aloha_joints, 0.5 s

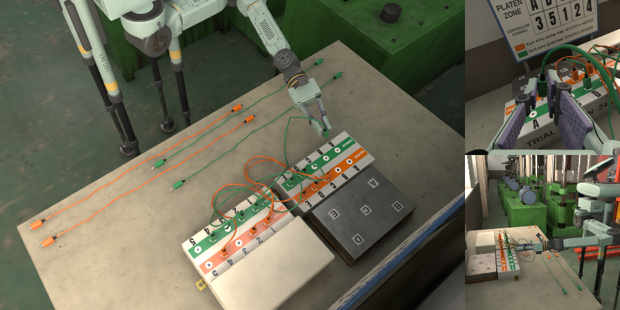R joints -101 90 96 116 37 1 73, 783 238 148, 96 -26 -11, -28 -91 -30, 13. Torso joints 616. Base. Camera 1114 -344 1009, -41 32 -86, 60 80 1
[-1.761, 1.570, 1.680, 2.016, 0.654, 0.013, 1.276, 0.11, 0.616, 0.000, 0.000, 0.000]

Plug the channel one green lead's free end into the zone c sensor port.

[-1.581, 1.852, 1.857, 2.179, 0.260, -0.525, 1.138, 0.00, 0.619, 0.000, 0.000, 0.000]
